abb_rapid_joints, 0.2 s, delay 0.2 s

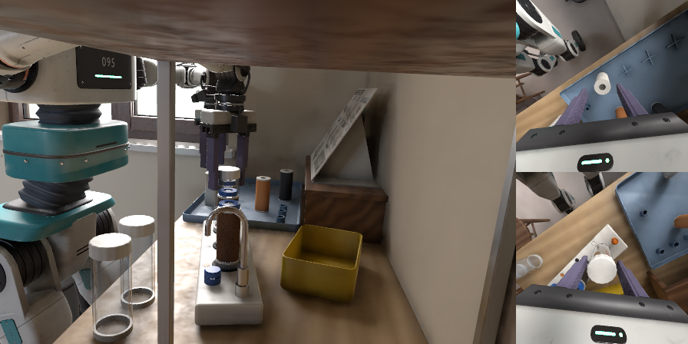R joints 107 6 -108 87 109 -75 108, 436 26 161, 0 0 -100, 54 84 0, 70. L joints 100 84 -101 138 -90 88 -144, 292 316 143, 0 -1 -100, 30 95 -1, 70. Torso joints 379. Base. Camera 707 -806 381, -23 95 -21, 97 24 5
T_ROB_R: MoveAbsJ [107.2,5.6,-108.2,86.9,108.7,-75.4,108.4], vmax, fine, tool0;
T_ROB_R: g_MoveTo 69.7;
T_ROB_L: MoveAbsJ [100.3,84.5,-101.1,138.5,-89.8,88.5,-143.6], vmax, fine, tool0;
T_ROB_L: g_MoveTo 70.0;
Set_torso [379.1];
Set_base [0.0,0.0,0.0];

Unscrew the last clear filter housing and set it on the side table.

T_ROB_R: MoveAbsJ [107.2,5.6,-108.1,86.8,108.7,-75.6,108.4], vmax, fine, tool0;
T_ROB_R: g_MoveTo 48.2;
